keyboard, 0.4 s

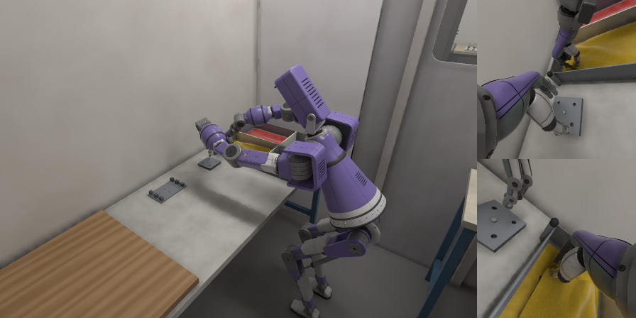R -85 922 1631, 10 99 -7, -83 12 55, 2, tips 15 34 124, 16 60 125, 7 44 69, -10 42 61. L -182 856 1490, 0 99 -10, -1 -10 -99, 70, tips 15 -4 125, 21 -89 125, 4 -89 125, -13 -90 122. Base. Camera 1760, -1 52 85, 100 2 0

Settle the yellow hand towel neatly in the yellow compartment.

R> a4 r1 w2 z13 thumb -1 -5 0 index 0 5 0 middle 0 0 3 ring 0 0 2
